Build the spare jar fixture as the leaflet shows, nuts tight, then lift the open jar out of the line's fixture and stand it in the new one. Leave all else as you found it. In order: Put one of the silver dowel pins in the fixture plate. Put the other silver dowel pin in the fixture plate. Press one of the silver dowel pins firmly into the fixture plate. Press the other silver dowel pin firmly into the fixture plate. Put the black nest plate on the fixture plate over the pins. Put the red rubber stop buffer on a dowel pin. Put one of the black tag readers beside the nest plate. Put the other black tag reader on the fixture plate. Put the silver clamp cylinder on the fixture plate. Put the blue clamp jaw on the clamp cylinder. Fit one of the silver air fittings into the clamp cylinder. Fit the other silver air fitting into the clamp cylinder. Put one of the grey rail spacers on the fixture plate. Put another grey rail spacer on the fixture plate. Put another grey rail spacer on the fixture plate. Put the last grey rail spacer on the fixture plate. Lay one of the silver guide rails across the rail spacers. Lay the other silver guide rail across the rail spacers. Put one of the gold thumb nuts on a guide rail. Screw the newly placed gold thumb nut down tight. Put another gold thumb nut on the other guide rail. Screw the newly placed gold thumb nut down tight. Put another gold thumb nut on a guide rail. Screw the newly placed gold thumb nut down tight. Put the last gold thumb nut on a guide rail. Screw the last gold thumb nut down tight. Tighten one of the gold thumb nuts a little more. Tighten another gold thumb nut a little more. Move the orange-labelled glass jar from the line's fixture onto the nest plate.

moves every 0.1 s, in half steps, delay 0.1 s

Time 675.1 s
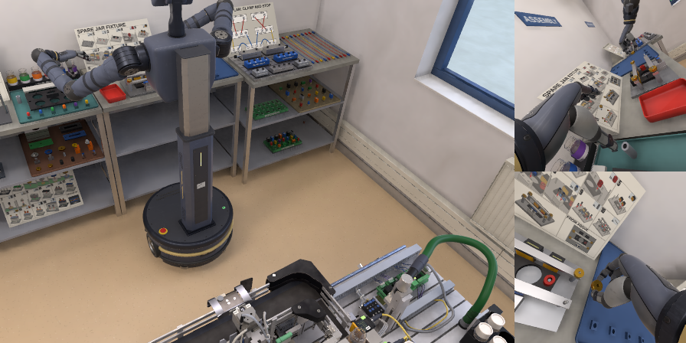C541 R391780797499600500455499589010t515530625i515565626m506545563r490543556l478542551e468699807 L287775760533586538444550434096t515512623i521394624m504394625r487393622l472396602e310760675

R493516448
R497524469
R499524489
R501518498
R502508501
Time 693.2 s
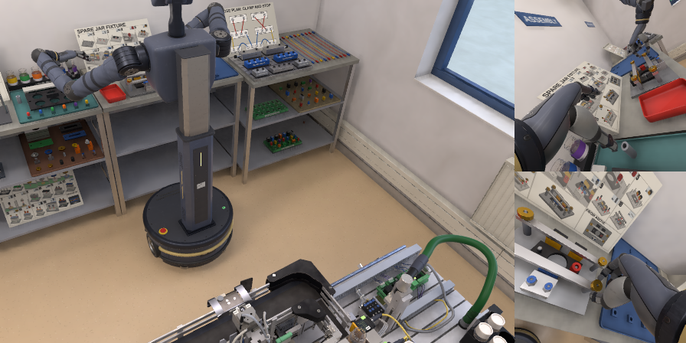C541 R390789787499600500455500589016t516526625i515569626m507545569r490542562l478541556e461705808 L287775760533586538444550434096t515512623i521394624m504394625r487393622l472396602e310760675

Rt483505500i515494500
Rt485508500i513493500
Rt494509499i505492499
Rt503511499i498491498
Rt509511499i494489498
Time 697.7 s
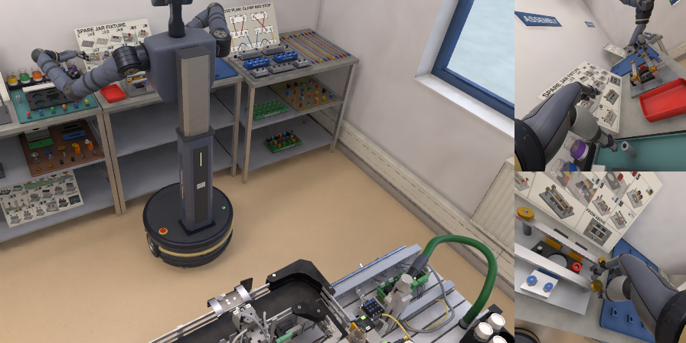C541 R390789787499600500455500589001t501536625i529559625m506545569r490542562l478541556e461706808 L287775760533586538444550434096t515512623i521394624m504394625r487393622l472396602e310760675

Rt509505500i495493498
Rt509505499i495494498
Rt510505499i494494498
Rt511506498i494494497
Rt511507498i493493497
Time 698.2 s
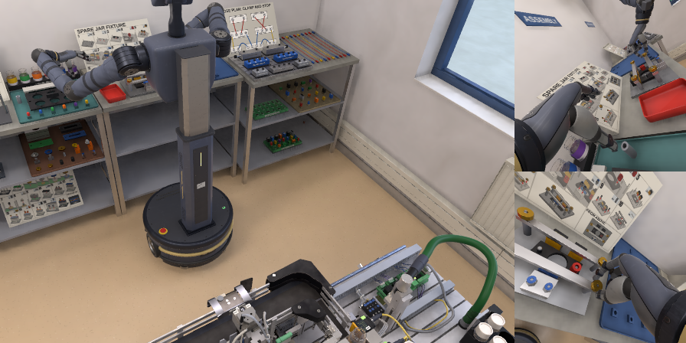C541 R390789787499600500455500589006t506532625i524562626m506545569r490542562l478541556e461706808 L287775760533586538444550434096t515512623i521394624m504394625r487393622l472396602e310760675

Rt511508497i494492497
Rt510509497i494491497
Rt508510497
Rt504499500i498501500
Rt502497500i499504500
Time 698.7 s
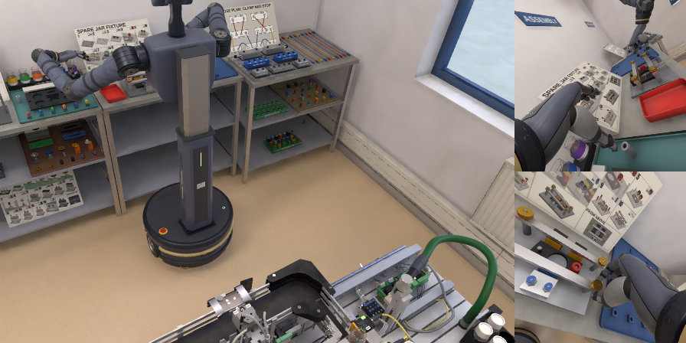C541 R390789787499600500455500589011t515529625i515565625m507545569r490542562l478541556e461706808 L287775760533586538444550434096t515512623i521394624m504394625r487393622l472396602e310760675

Rt502496500i500505500
Rt497497500i503503500
Rt490500500i510500500
Rt484505500i514496500
Rt485508500i514493500
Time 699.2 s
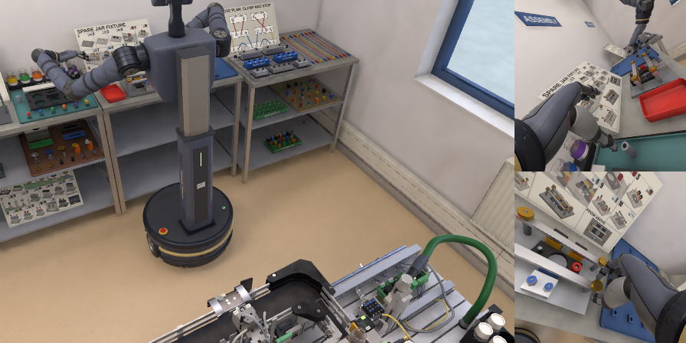C541 R390789787499600500455500589015t507526625i524568626m506545569r490542562l478541556e461706808 L287775760533586538444550434096t515512623i521394624m504394625r487393622l472396602e310760675

Rt492509499i507492499
Rt501510499i499491499
Rt507511499i494489498
Rt510506500
Ri495493498
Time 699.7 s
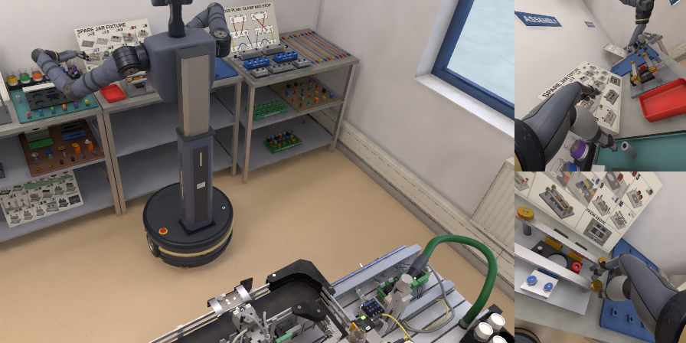C541 R390789787499600500455500589001t501536625i529559626m506545569r490542562l478541556e461706808 L287775760533586538444550434096t515512623i521394624m504394625r487393622l472396602e310760675

Rt509505500
Rt510505499i495494497
Rt511506498i494494497
Rt512506498i493494497
Rt512507497i493493497
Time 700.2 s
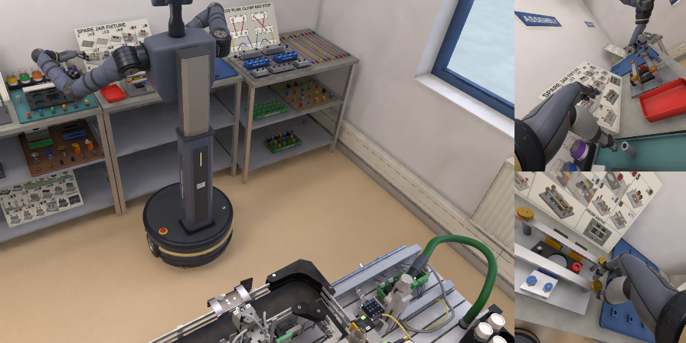C541 R390789787499600500455500589007t507532625i523563626m506545569r490542562l478541556e461706808 L287775760533586538444550434096t515512623i521394624m504394625r487393622l472396602e310760675

Rt511508497i494492497
Ri496491497
Rt505500500i497500500
Rt503498500i498503500
Rt503496500i499505500
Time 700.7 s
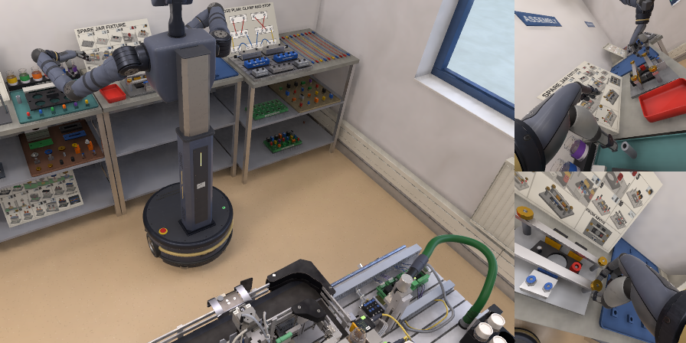C541 R390789787499600500455500589012t515528625i515566626m506545569r490542562l478541556e461706808 L287775760533586538444550434096t515512623i521394624m504394625r487393622l472396602e310760675

R500500500t499497500i500504500
Rt492498500i506502500
Rt486503500i513497500
Rt484507500i515493500
Rt489508500i510492500
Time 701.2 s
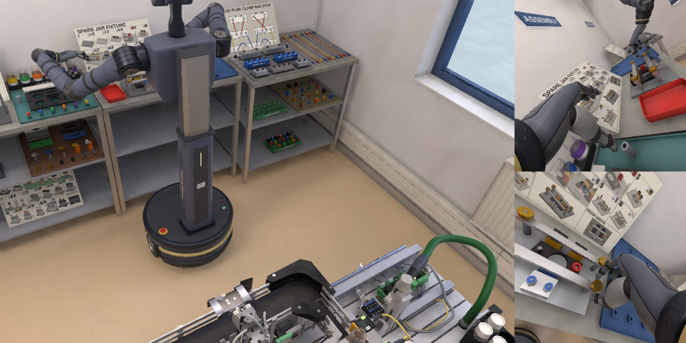C541 R390789787499600500455500589013t504528625i527567626m506545569r490542562l478541556e461706808 L287775760533586538444550434096t515512623i521394624m504394625r487393622l472396602e310760675

Rt498509500i502491499
Rt506511499i496490498
Rt509511499i494489497
Rt509506500i495493498
Rt509505500
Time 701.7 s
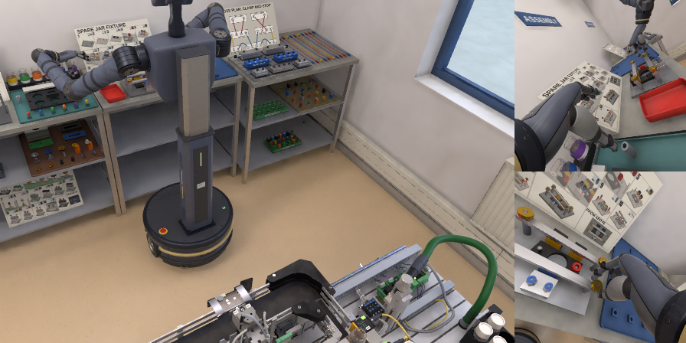C541 R390789787499600500455500589001t502536625i528559626m506545569r490542562l478541556e461706808 L287775760533586538444550434096t515512623i521394624m504394625r487393622l472396602e310760675

Rt510505499i495494497
Rt510506498i494494497
Rt511506498i493494497
Rt511507497i493493497
Rt511508497i494492497
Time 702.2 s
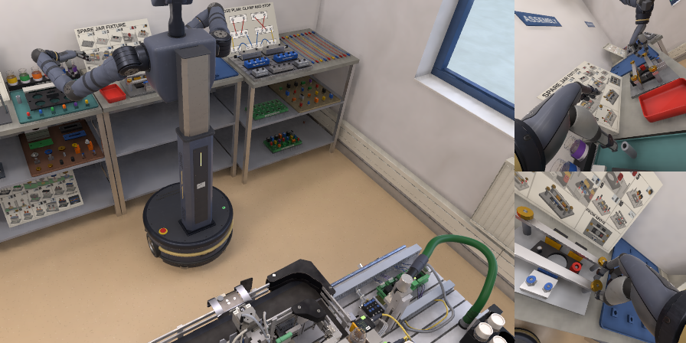C541 R390789787499600500455500589008t509531625i521563626m506545569r490542562l478541556e461706808 L287775760533586538444550434096t515512623i521394624m504394625r487393622l472396602e310760675

Rt510509497i495491497
Ri497491498
Rt504499500i498502500
Rt502496500i499505500
hold
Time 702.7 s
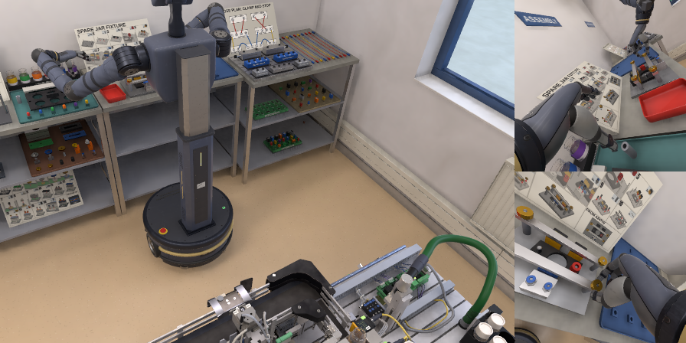C541 R390789787499600500455500589013t517528625i515566626m507545569r490542562l478541556e461706808 L287775760533586538444550434096t515512623i521394624m504394625r487393622l472396602e310760675

Rt495497500i504503500
Rt488501500i511499500
Rt483505500i515495500
Rt486508500i513493500
Rt494509500i505492500
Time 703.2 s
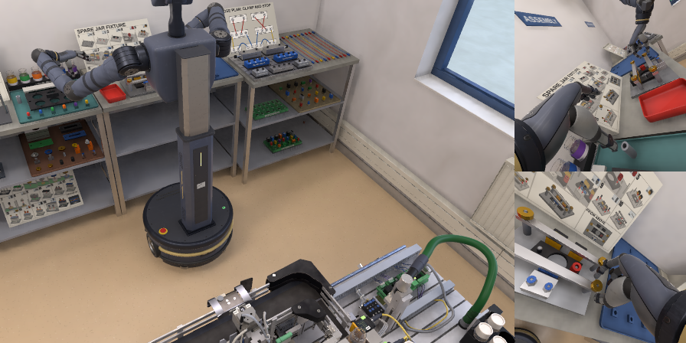C541 R390789787499600500455500589011t501529625i530565626m506545569r490542562l478541556e461706808 L287775760533586538444550434096t515512623i521394624m504394625r487393622l472396602e310760675

Rt503510499i498490498
Rt508511499i494489497
Rt509507500
Rt509505500i495493498
Rt509505499i494494498
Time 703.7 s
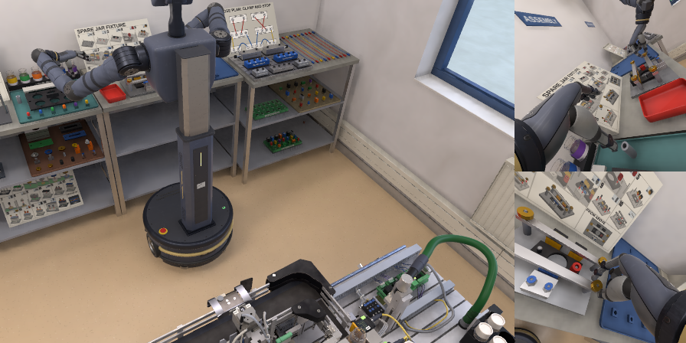C541 R390789787499600500455500589002t502535625i529559625m506545569r490542562l478541556e461706808 L287775760533586538444550434096t515512623i521394624m504394625r487393622l472396602e310760675

Rt510505499i494494498
Rt510506498i493494497
Rt511507498i494493497
Rt511508497i493493497
Rt510509497i494492497
